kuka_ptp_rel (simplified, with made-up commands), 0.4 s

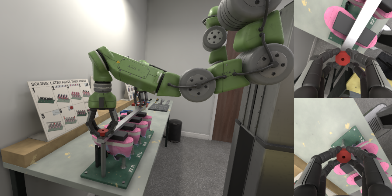R joints 6 -16 71 55 56 -142 -93, 492 -239 1001, 0 0 -100, -80 61 0, 9, tips 19 -11 146, 18 15 146, -18 17 146, -18 -14 146. L joints 4 -20 77 51 52 -138 74, 488 226 998, 0 0 -100, -90 -44 0, 12, tips 18 13 145, 18 -14 146, -18 -16 145, -18 14 146. Torso joints 824. Base. Camera 224 638 1219, 24 -95 -18, -97 -25 5

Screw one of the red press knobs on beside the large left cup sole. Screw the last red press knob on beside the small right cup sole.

R: PTP_REL {A1 0.11, A2 -3.32, A3 8.40, A4 -8.41, A5 -4.34, A6 6.24, A7 40.95}
R: GRIP(0.0)
R: SET_index({index_x 0.0, index_y 0.1, index_z -0.1})
R: SET_middle({middle_x 0.0, middle_y 0.1, middle_z 0.0})
R: SET_ring({ring_x 0.0, ring_y -0.9, ring_z 0.0})
L: PTP_REL {A1 0.13, A2 2.45, A3 -6.10, A4 5.96, A5 3.75, A6 -4.78, A7 -42.45}
L: GRIP(0.0)
L: SET_index({index_x 0.0, index_y 1.0, index_z -1.0})
